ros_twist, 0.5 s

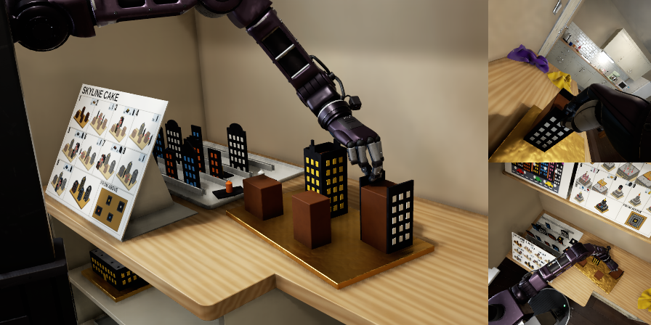R -143 -678 135, -25 -9 -96, -96 -9 26, 0, tips 12 33 105, 20 45 106, 5 46 105, -8 34 50, -18 34 45. Base. Camera -961 -145 486, 90 -32 -31, -36 -93 -8

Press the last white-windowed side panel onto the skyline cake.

twist: {linear: {x: -0.006, y: 0.002, z: -0.001}, angular: {x: 0.00, y: 0.00, z: 0.00}}
gripper: {position: 0.000}
thumb: {thumb_x: 0.000, thumb_y: 0.000, thumb_z: 0.000}
index: {index_x: 0.000, index_y: 0.000, index_z: 0.000}
middle: {middle_x: 0.000, middle_y: 0.000, middle_z: 0.000}
ring: {ring_x: 0.000, ring_y: 0.000, ring_z: 0.000}
little: {little_x: 0.000, little_y: 0.000, little_z: 0.000}
cmd_vel: {linear: {x: 0.000, y: 0.000}, angular: {z: 0.000}}
